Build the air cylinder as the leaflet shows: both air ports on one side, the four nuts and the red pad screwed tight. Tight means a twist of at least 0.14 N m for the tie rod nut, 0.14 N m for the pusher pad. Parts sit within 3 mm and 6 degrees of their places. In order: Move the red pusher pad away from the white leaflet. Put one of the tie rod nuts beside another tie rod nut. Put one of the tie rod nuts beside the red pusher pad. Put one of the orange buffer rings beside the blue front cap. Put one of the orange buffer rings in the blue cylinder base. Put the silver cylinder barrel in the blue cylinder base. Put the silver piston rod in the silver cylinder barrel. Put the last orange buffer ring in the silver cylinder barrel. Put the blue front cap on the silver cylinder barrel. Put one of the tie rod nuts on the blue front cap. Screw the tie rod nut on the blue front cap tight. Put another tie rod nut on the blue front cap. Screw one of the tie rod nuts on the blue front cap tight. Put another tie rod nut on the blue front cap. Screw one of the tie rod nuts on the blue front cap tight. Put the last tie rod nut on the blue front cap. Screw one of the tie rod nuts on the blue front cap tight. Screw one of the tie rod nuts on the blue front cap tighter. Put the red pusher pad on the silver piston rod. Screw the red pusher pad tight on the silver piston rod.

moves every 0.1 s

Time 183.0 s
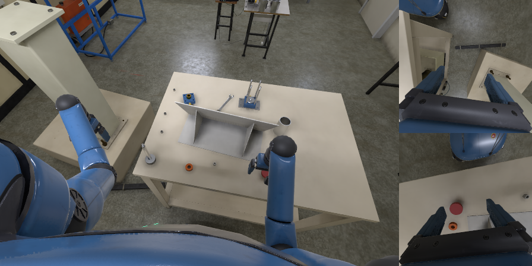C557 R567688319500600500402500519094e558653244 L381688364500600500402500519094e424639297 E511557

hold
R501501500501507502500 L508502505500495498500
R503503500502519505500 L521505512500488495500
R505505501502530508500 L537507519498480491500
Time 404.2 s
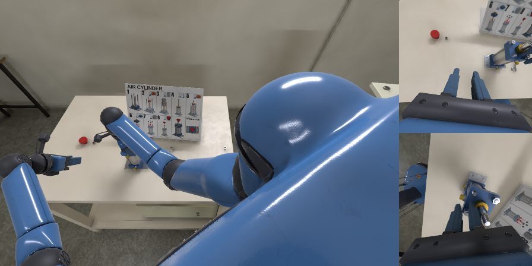C552 R424681362501600498452502588019e486637313 L372671347509582556599499484031e417627250 E452552

R507476495
R509473492
R510474490
R510479489
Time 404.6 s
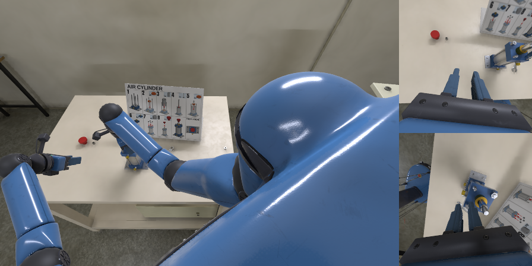C552 R426675360501600499452502588017e487637312 L372671347509582556599499484031e417627250 E452552

hold
R501501500
hold
hold
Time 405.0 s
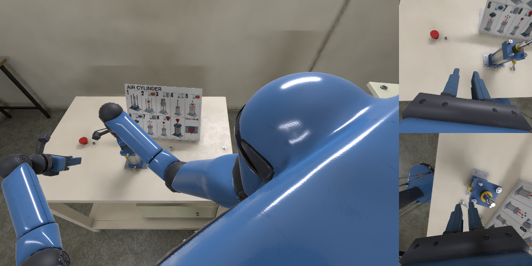C552 R426673361501600499453501588017e485638314 L371670348509582557599500484031e415628252 E452552

hold
hold
R503497496
R503497496
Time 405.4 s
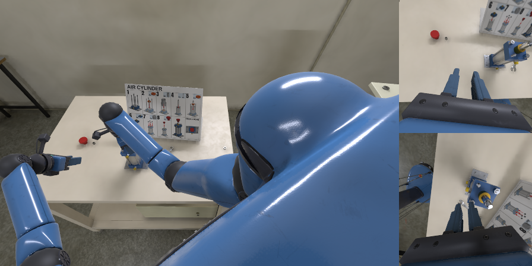C552 R427673360501600499453501588017e486638313 L372670347509582556599500484031e416627251 E452552

hold
hold
hold
hold
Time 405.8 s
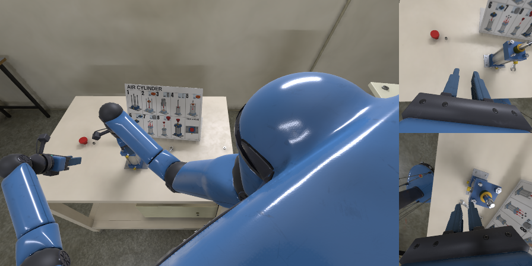C552 R427673360501600499453501588017e487638313 L372670347509582556599500484031e416627251 E452552

R506492501503511504517
R514486505505522507500
R531493513504526506500
R548503520502526504500
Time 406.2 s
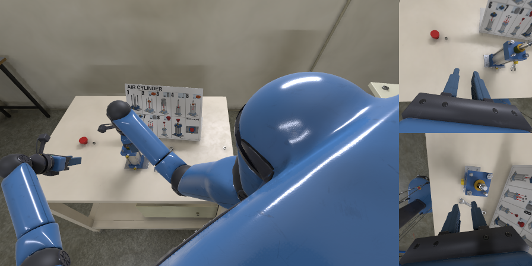C552 R434670363494600505479494598034e493642312 L372670347509582556599500484031e416627252 E452552

R556512521500522502500
R558516519499517500500
R559518516498513498500
R559519513497511497500
